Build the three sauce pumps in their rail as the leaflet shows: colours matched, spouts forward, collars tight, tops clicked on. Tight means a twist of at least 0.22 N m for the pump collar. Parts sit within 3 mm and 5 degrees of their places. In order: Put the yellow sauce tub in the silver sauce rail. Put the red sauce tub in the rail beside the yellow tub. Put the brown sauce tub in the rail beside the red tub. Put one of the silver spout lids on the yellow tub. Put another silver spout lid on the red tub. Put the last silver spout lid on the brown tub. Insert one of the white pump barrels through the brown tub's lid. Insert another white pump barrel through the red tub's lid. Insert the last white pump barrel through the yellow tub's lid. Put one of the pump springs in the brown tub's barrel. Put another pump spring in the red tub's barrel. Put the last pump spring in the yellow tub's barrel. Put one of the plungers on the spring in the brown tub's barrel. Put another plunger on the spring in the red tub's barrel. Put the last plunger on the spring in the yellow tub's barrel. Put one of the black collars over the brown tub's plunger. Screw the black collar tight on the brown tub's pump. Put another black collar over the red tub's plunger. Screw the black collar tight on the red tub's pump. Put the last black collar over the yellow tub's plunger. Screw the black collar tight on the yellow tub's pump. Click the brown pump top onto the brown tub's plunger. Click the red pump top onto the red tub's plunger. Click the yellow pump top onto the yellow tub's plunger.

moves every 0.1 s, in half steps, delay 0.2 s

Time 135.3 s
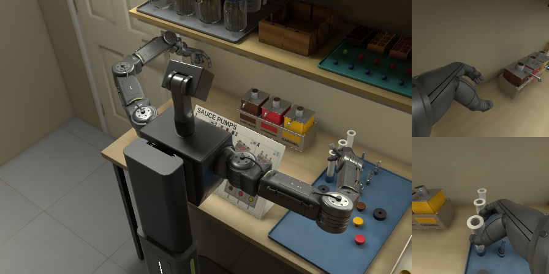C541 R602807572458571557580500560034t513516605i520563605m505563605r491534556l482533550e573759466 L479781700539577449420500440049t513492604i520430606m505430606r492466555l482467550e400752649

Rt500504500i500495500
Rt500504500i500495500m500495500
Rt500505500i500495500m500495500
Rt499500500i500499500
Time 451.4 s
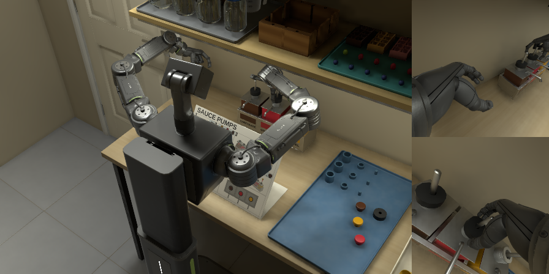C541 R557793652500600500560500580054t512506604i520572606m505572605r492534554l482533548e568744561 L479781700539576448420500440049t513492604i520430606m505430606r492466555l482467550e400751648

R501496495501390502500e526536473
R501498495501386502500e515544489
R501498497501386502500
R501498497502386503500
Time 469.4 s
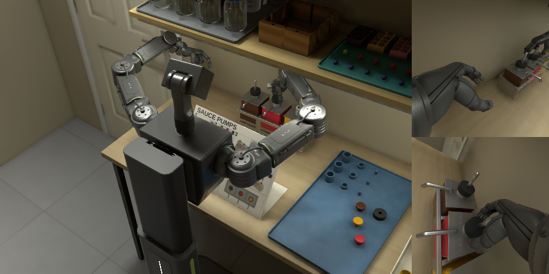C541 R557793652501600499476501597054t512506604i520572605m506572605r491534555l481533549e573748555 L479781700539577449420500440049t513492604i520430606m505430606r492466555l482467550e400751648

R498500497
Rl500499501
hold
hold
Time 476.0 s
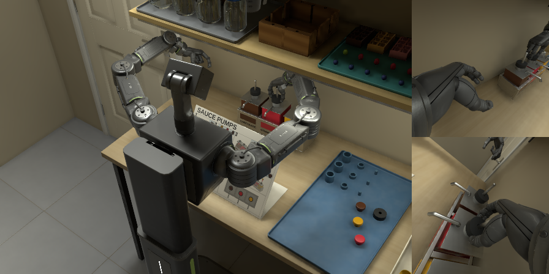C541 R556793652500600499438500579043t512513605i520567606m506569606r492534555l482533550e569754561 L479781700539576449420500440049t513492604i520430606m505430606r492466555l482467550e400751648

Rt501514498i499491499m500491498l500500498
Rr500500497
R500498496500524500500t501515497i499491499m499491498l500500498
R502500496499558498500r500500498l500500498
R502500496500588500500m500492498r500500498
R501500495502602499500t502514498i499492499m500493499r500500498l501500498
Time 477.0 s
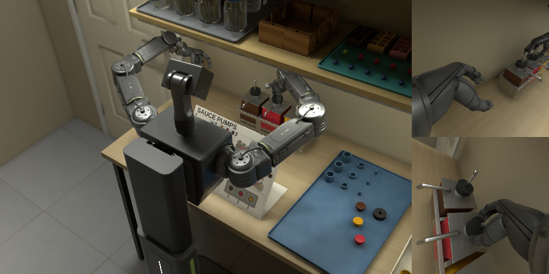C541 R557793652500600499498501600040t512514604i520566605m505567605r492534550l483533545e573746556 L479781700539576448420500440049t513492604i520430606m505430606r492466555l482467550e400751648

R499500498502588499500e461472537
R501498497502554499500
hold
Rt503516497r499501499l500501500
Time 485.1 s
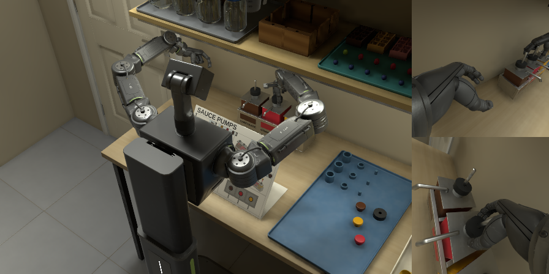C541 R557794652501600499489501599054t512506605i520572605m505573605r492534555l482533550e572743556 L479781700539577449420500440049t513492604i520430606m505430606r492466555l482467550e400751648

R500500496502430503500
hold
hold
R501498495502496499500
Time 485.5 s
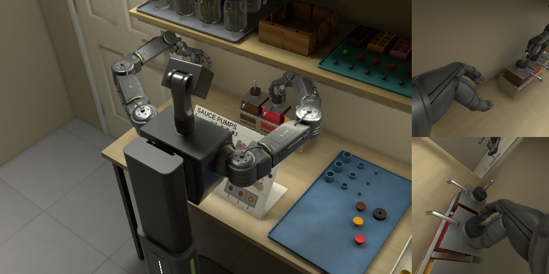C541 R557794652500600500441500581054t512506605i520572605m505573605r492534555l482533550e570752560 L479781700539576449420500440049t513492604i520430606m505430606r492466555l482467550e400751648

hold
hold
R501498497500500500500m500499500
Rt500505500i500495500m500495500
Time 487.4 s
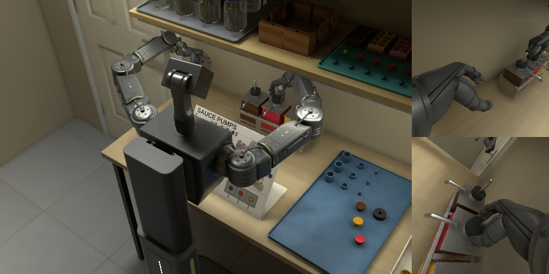C541 R557794652500600500451500587039t512513604i520565605m505565605r492534551l483533546e571752559 L479781700539576448420500440049t513492604i520430606m505430606r492466555l482467550e400751648

R498496497500548500500
R498496497500548500500
R498496497502548499500r499501499l500501499
R498496497502548499500
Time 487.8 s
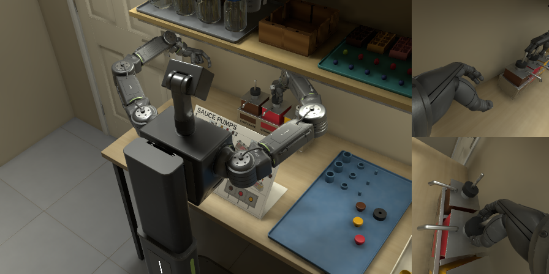C541 R557794652500600500477500597039t512513604i520565605m505564605r492534549l482533544e573747555 L479781700539576448420500440049t513492604i520430606m505430606r492466555l482467550e400751648

R498496497500548500500
R498496497500548500500
R500496496500548500500r500501499l500501499
R500496496500548500500e483472515
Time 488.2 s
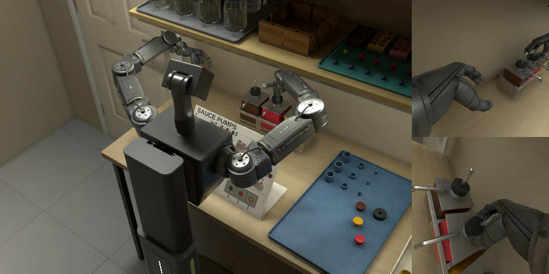C541 R557794652500600500505500600039t512513604i520565606m505564605r491535548l482534543e572741555 L479781700539576448420500440049t513492604i520430606m505430606r492466555l482467550e400751648

R500496496500548500500e480474517
R500496496500548500500e477476520
R500498496500548500500
R498496497500548500500
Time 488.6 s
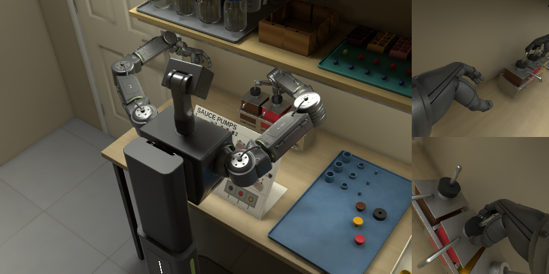C541 R557794652500600500532500595039t512513604i520565606m505564605r491536547l482535543e570737557 L479781700539576449420500440049t513492604i520430606m505430606r492466555l482467550e400751648

R500498496502538499500
hold
R500496496500510500500
hold
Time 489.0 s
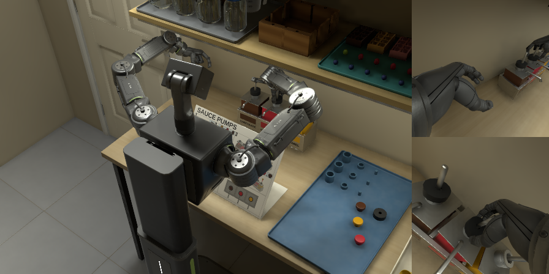C541 R557794652500600501554499584039t512513604i520565606m505564605r491536547l482535543e566734560 L479781700539577449420500440049t513492604i520430606m505430606r492466555l482467550e400751648

Rt504516497
hold
Rt502511499i499494499m500495499
Rt500503500i500498500m500498500
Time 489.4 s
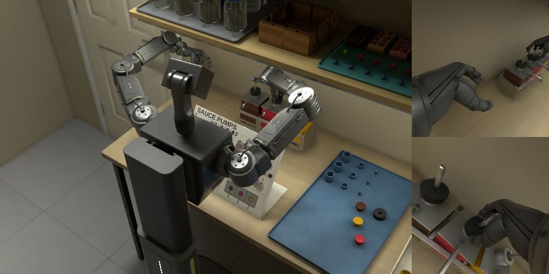C541 R557794652500600500556500583039t513513604i520565606m505564605r491536547l482535543e566734560 L479781700539576448420500440049t513492604i520430606m505430606r492466555l482467550e400751648

Rt499499500i500501500m500501500
Rt499499500i500501500m500501500
Rt500499500i500502500m500502500
Rt500498500i500502500m500502500
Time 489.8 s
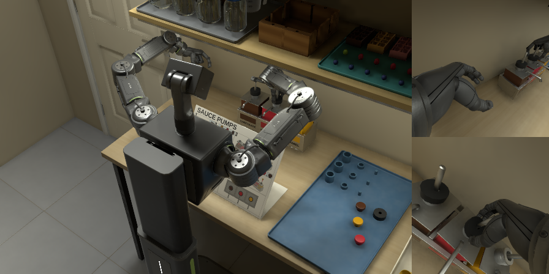C541 R557794652500600500556500583042t512511604i520566606m505566606r491536547l482535543e566734560 L479781700539576448420500440049t513492604i520430606m505430606r492466555l482467550e400751648

Rt500495500i500506500m500507500r500500501l500500501
R501500497m500506500r500500503l500499503
Rm500504500r500499503l501497504
Rr500498505l501498504
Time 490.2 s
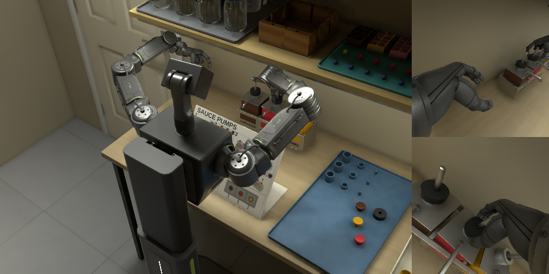C541 R557793652500600500556500583050t512508605i520570606m505570606r492536548l482535543e566734560 L479781700539576449420500440049t513492604i520430606m505430606r492466555l482467550e400751648

R500498496500492500500r500500503l500500502
R500498496500462500500r500500503l500500501
R501498497500428500500r500500502l500500501
R501500497500406500500r500499503l500499502e535540473
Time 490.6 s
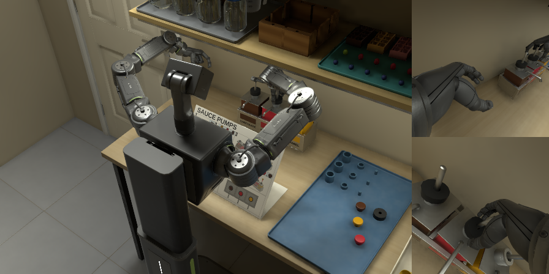C541 R557793652500600500554500584054t512506604i520573606m505573606r492534553l482533547e566734560 L479781700539576448420500440049t513492604i520430606m505430606r492466555l482467550e400751648

R502500499501396502500r500500502e530552480
R502500499503392501500r500500501
R502498499503392501500l500500501
R503498498503392501500
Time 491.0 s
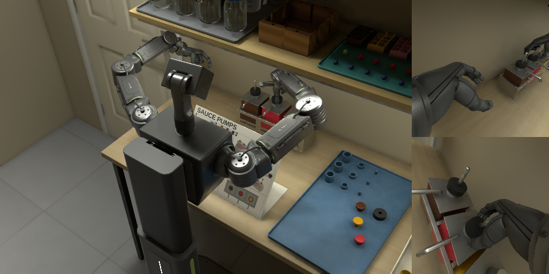C541 R556794652500600499505501600054t512506604i520573606m505573606r492534555l482532549e571739556 L479781700539577449420500440049t513492604i520430606m505430606r492466555l482467550e400751648

R502498499502398503500
R501500497502428503500
R498500497
hold
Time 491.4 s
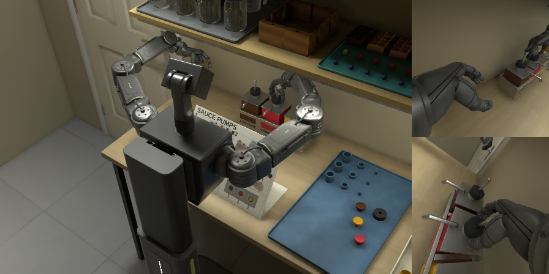C541 R557793652500600499447501585054t512506604i520573606m505573606r492534555l482532550e571750558 L479781700539577449420500440049t513492604i520430606m505430606r492466555l482467550e400751648

hold
hold
Rt500501500i500501500m500499500
Rt500505500i500496500m500495500
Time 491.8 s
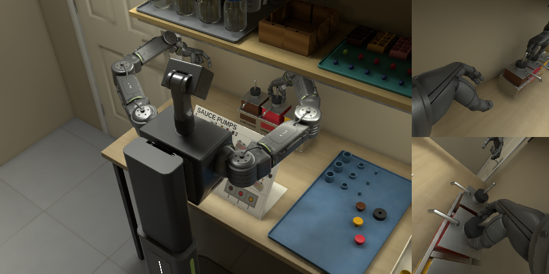C541 R557793652500600500439500579054t512506604i520573606m505573606r492534555l482532550e569753561 L479781700539577449420500440049t513492604i520430606m505430606r492466555l482467550e400751648

Ri500496500
Rt500505500m500495500
Rt500504500i500496500m500495500
Rt500504500i500495500m500494500
Rt500499500i500495500m500494500
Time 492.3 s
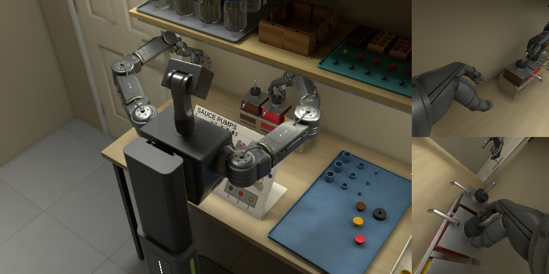C541 R557793652500600500439500579046t512510604i520569606m505568606r492534555l482532550e569753561 L479781700539576448420500440049t513492604i520430606m505430606r492466555l482467550e400751648

Ri500494500m500499500
Rt501504500i499498500m500498499
Rt501512499i499497499m500496498r500500498l501501499
Rt501516498i499496499m500494498l501500498
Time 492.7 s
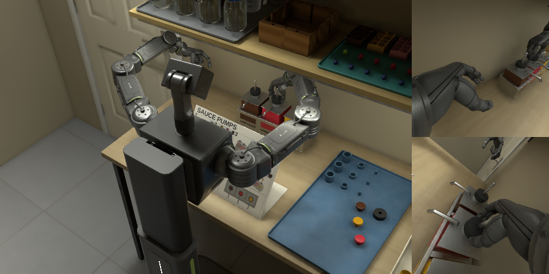C541 R557793652500600500439500579042t512509605i520564606m505564606r492534555l482532550e569753561 L479781700539576448420500440049t513492604i520430606m505430606r492466555l482467550e400751648

R500498496500510500500t501512499m500495499r500500497l501500498
R500500496500524500500i500494499m500494499l501500498
R500500496500538500500r500500498l501500498e514482480
R501502497502544499500t502512498r500500498l500500498e514476480
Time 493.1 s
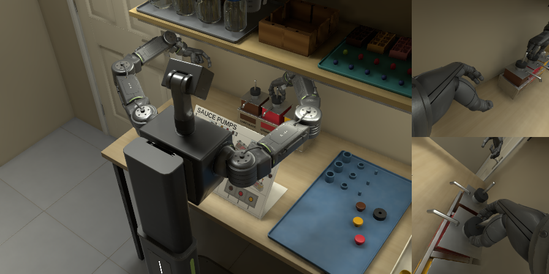C541 R557794652500600500441500581040t512512605i520565605m505564605r492534553l483533548e569753561 L479781700539577449420500440049t513492604i520430606m505430606r492466555l482467550e400751648

R501502495502546499500e511472484
R501500495501548502500r500500498l500500498e508472486
R500500496501548502500
R501500497501548502500t503513498i499494499m500493498r500500498l500501498
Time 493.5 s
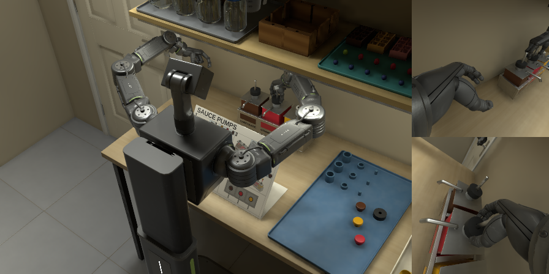C541 R557794652500600500463500593039t511512604i521564605m505563605r492534551l483533546e572749557 L479781700539576449420500440049t513492604i520430606m505430606r492466555l482467550e400751648

R501500497500548500500t504514498r500501498
R500502496500548500500t505516498i498493499m500492498
R500500496500542500500t506516498l500501499
R501498497500488500500t507516498r500501499
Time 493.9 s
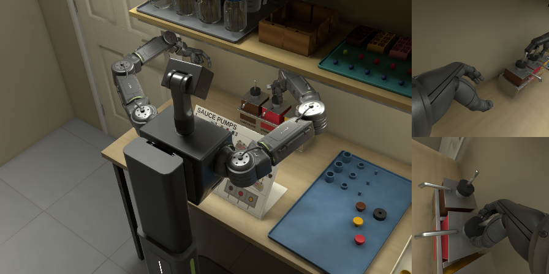C541 R557794652500600500490500599039t509512604i521564605m506564605r492534548l482534544e573744555 L479781700539576448420500440049t513492604i520430606m505430606r492466555l482467550e400751648

Rt509516498m499491498
Rt510516498l500501500
hold
hold
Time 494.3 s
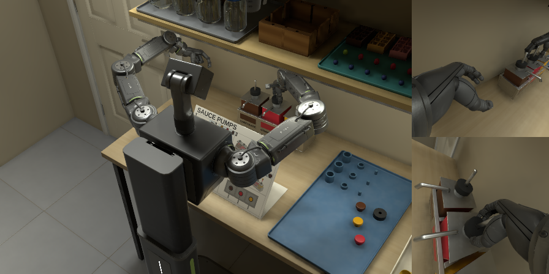C541 R557794652500600500489500599039t511512604i520564605m505563605r492535547l482534543e573743555 L479781700539576448420500440049t513492604i520430606m505430606r492466555l482467550e400751648

Rt505520496i499490498m499491497r499501500
R498500497500502500500t506529492i498485497m499486495
R498500497500506500500t506531491
R498498497500510500500t507531491i498484497m500485495
R498498497500514500500t507531491r500500499
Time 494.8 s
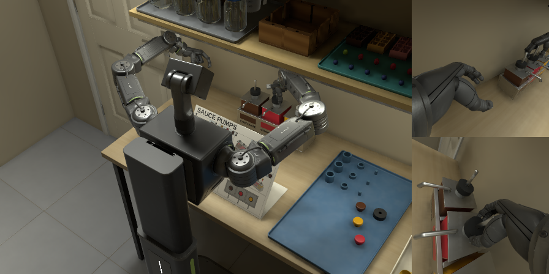C541 R557794652500600500488500599038t512513604i520564605m505563605r491536547l482535543e573744555 L479781700539576449420500440049t513492604i520430606m505430606r492466555l482467550e400751648

R498500497500514500500
R498500497502514499500
R500500496502514499500
R501500497500516500500t511531491
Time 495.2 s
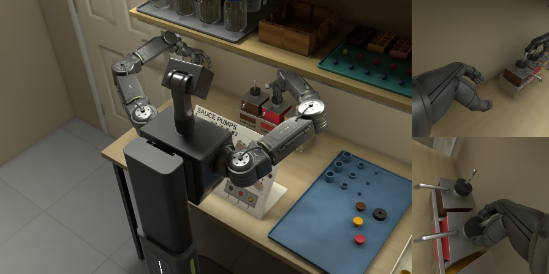C541 R557794652500600500494500600037t509513604i521563605m505563605r491536547l482535543e572742555 L479781700539576449420500440049t513492604i520430606m505430606r492466555l482467550e400751648

R501500497500514500500
R501500497500512500500
R501500497500510500500t513532490i497484496m499484495
R501498497500500500500
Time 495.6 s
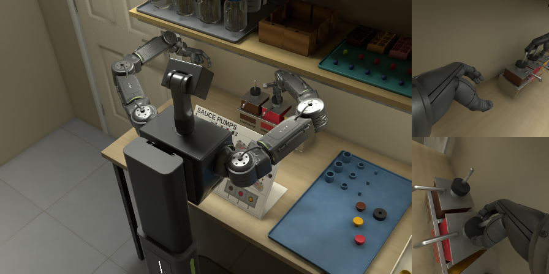C541 R557794652500600500501500600037t508513604i521563605m505563605r491536547l482535543e572741555 L479781700539576449420500440049t513492604i520430606m505430606r492466555l482467550e400751648

hold
hold
hold
Rt514532490
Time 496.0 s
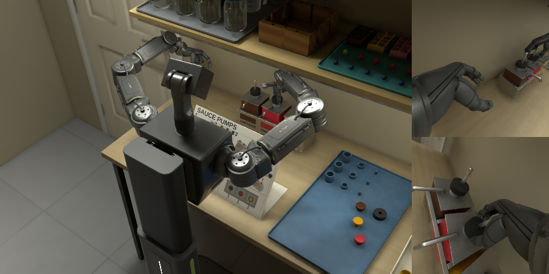C541 R557794652500600500502500600037t509513604i521563605m505563605r491536547l482535543e572741555 L479781700539576449420500440049t513492604i520430606m505430606r492466555l482467550e400751648

Rt514529492i497485497m500486496
R500500496500496500500t514525493i497487497m500488496
R498500497500492500500t513522495i497489498m500489497
R498498497500488500500t512520496i497490498m499490497
R498498497500486500500t511519496m499491497
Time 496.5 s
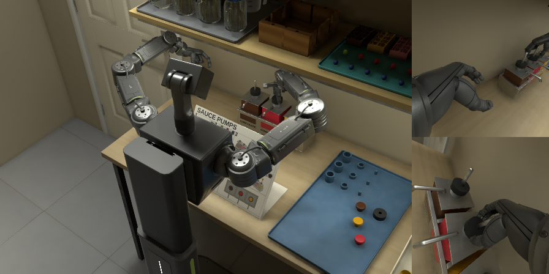C541 R557794652500600500500500600038t511513604i520564605m505563605r491536547l482535543e572741555 L479781700539576449420500440049t513492604i520430606m505430606r492466555l482467550e400751648

R498500497500484500500t510517497i498491498m500492498
R498500497502484499500t509516497
R498500497500484500500t507516498
R498500497500484500500t506515498i499491499m500493499
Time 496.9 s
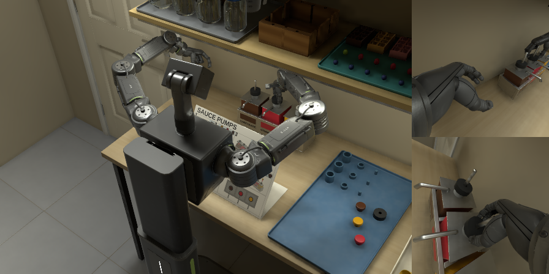C541 R557794652500600500491500600039t513512604i519564605m505563605r491536547l482535543e573743555 L479781700539577449420500440049t513492604i520430606m505430606r492466555l482467550e400751648

R496500498500484500500t505515498
R496500498500484500500t504515498i499492499m500494499
R498500497501488502500t503515498
R498500497
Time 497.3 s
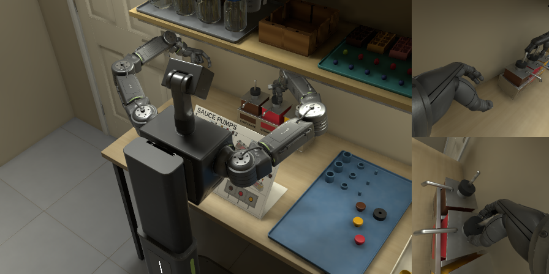C541 R557794652500600500481500598039t515512605i519564605m504562606r491536547l482535543e573745555 L479781700539577449420500440049t513492604i520430606m505430606r492466555l482467550e400751648

Rt501515498
hold
Rt499514498i500492499
hold
hold
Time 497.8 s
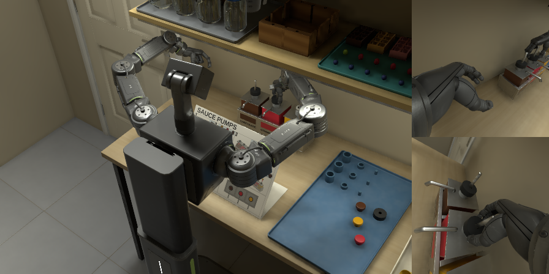C541 R557794652500600500477500597039t516512605i519564605m504562606r491536547l482535543e573747555 L479781700539577449420500440049t513492604i520430606m505430606r492466555l482467550e400751648

R500500496499496498500t498514498
R500500496500494500500
R501500497500492500500
hold
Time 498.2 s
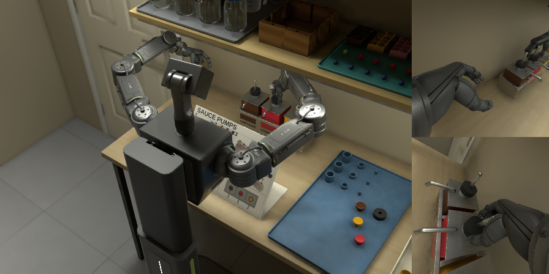C541 R557794652500600500477500597039t515512605i519564606m504562606r491536547l482535543e573747556 L479781700539576449420500440049t513492604i520430606m505430606r492466555l482467550e400751648

Rt497514498
hold
hold
R502500496500496500500t496514498
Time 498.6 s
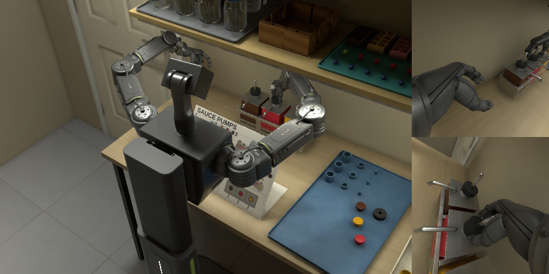C541 R557794652500600500474500596039t515512605i519564606m504562606r491536547l482535543e573747556 L479781700539577449420500440049t513492604i520430606m505430606r492466555l482467550e400751648

R502500496500494500500
Rt495514498
hold
Ri500493499
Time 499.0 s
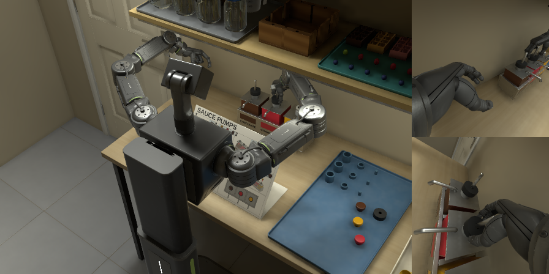C541 R557794652500600500472500596039t514512605i519564606m504562606r491536547l482535543e573748556 L479781700539576449420500440049t513492604i520430606m505430606r492466555l482467550e400751648

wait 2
Rt499507499i500496499m501497499
Rt499500500i499500500m500499500
Rt500499500i500501500m500501500
Rt500499500i500502500m500502500
Rt500498500i500502500m500503500
R500498496t500497500i500503500m500503500
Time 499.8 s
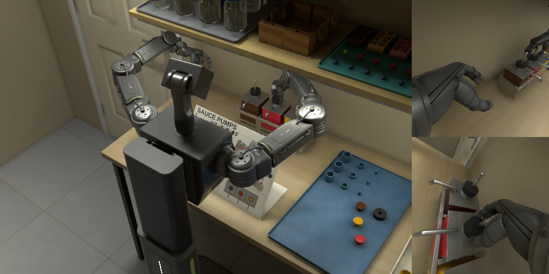C541 R557794652500600500471500596042t512510605i520566605m504563606r491536547l482535543e573748556 L479781700539576448420500440049t513492604i520430606m505430606r492466555l482467550e400751648

Rt500493500i500508500m500510500r500499503l500499502
Ri500508500m500510500
Rt500496500r500499506l501498504
Rt500499500m501503500r500499504l500500503
Rr500500503l500500503
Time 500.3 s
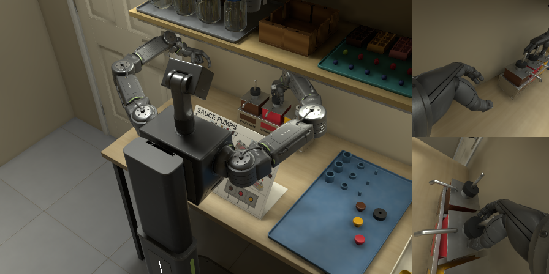C541 R557794652500600500471500596057t512504605i520574606m504574606r491535550l482534545e573748556 L479781700539576449420500440049t513492604i520430606m505430606r492466555l482467550e400751648

Rr500500502l500500502
Rm500500499
hold
Rr500500501l500500501
hold
R500496496r500499501l500499501
R500480496
R501458495502502499500
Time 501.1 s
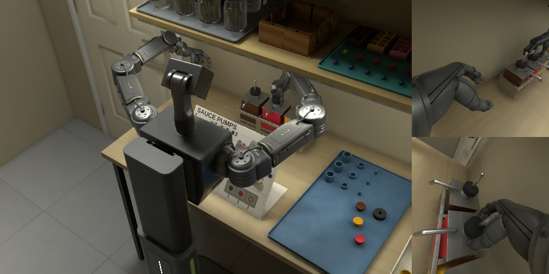C541 R557794652500600500471500596059t512503605i520575605m505575605r491534555l482534549e573748556 L479781700539576449420500440049t513492604i520430606m505430606r492466555l482467550e400751648

R500430493502506499500e496460498
R498412485502510499500e497448490
R502416460500514500500e509446467
R507434433500516500500e526456441
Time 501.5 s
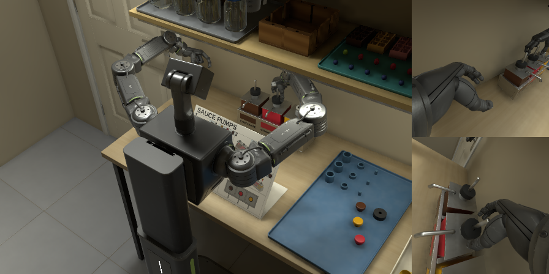C541 R558788652500600500472500596059t512503605i520575605m505575605r491533555l482533550e573745555 L479781700539576448420500440049t513492604i520430606m505430606r492466555l482467550e400751648

R522462411500518500500e537470420
R535486401500518500500e541482409
R546506397498518501500e539496405
R553512397498516501500e536504403
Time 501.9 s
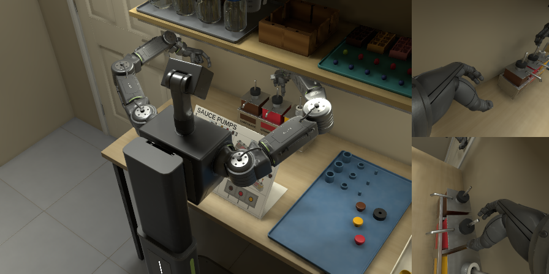C541 R558776644501600501481499598059t512503605i520575605m505575605r491533555l482533550e576737546 L479781700539576448420500440049t513492604i520430606m505430606r492466555l482467550e400751648

R558518397498516501500e530512401
R560518397498516501500e525516400
R562520396498516501500e520520400
R563524398498516501500e516524400
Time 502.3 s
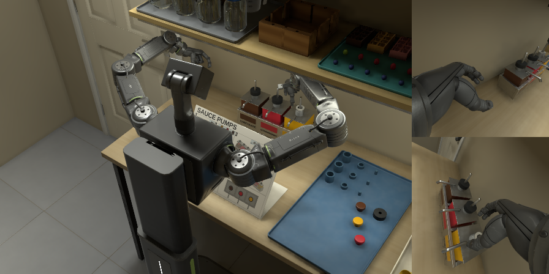C541 R567778627501600501491499600059t512503605i520575605m505575605r491533555l482533550e583736529 L479781700539576448420500440049t513492604i520430606m505430606r492466555l482467550e400751648

R563530403498516501500e512526405
R562538408498518501500e506530411
R564544412498518501500e501532414
R566548410498518501500e495534417
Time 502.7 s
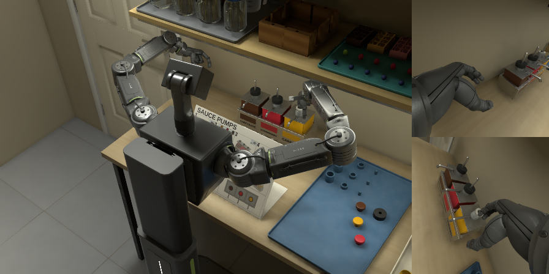C541 R577782610500600501500499600059t512503605i520575605m505575605r491533555l482533550e586740512 L479781700539576448420500440049t513492604i520430606m505430606r492466555l482467550e400751648

R568548409500518500500e491534417
R567546408500518500500e487532419
R562548408500520500500
R560550409497520499500
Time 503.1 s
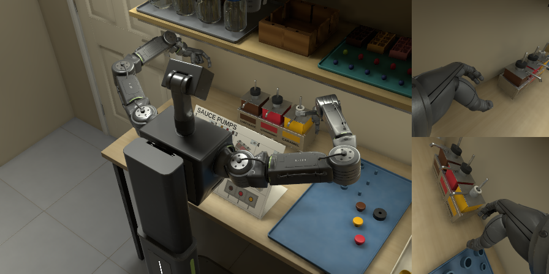C541 R588789596500600501511499599059t512503605i520575605m505575605r491533555l482533550e585745497 L479781700539576448420500440049t513492604i520430606m505430606r492466555l482467550e400751648

R560550412497520499500
R561548414500518500500
R563544414500518500500
R562542413500518500500
